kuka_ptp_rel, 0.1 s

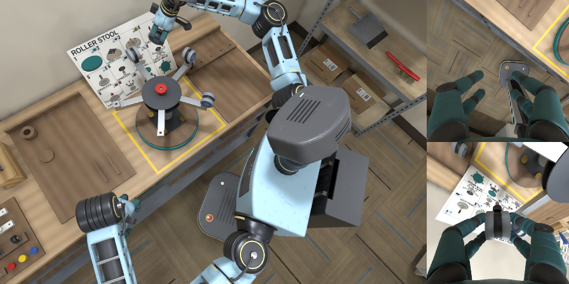R joints 115 58 -101 80 -85 79 103, 602 -356 1146, 39 5 -92, -16 99 -1, 31, tips 18 -24 131, 19 24 131, -19 24 131, -19 -24 131. L joints 97 67 -74 116 -77 109 -35, 403 272 1125, 0 0 -100, 6 -100 0, 45, tips 18 30 131, 19 -31 131, -19 -31 131, -19 31 131. Torso joints 730. Base. Camera 217 240 1861, 5 -36 -93, -93 -36 9

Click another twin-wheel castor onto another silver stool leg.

R: PTP_REL {A1 -0.26, A2 -2.93, A3 0.17, A4 -0.92, A5 1.46, A6 -0.77, A7 -0.97}
R: GRIP(16.4)
L: GRIP(44.6)
